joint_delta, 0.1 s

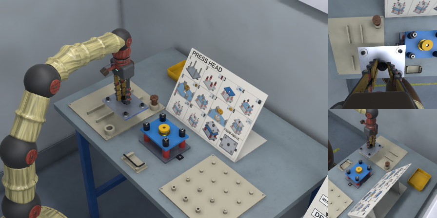R joints -7 12 19 75 0 74 19, 636 74 158, -1 0 -100, -21 -98 0, 30. Torso joints 49. Base. Camera -514 -1050 1470, 59 47 -65, 62 -79 -1

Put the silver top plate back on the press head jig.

R539500499499496502462470 B500500500
